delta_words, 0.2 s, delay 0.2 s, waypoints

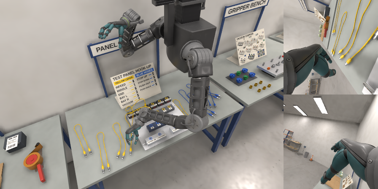R -184 373 818, -30 65 -70, -53 -72 -44, 96, tips 15 -12 123, 21 106 124, 4 106 125, -13 107 122. L -152 1007 612, 1 77 -64, 99 8 11, 14, tips 15 -26 124, 15 -68 125, 7 -43 74, -10 -40 66. Base. Camera 1109, -6 68 73, 100 9 0

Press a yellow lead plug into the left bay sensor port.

R right 0 tipaway 0 L left 20 down 45 tipnear 13 cw 4 tipright 5 close 1t500500500i500501500m500500500r500500499 B500500500
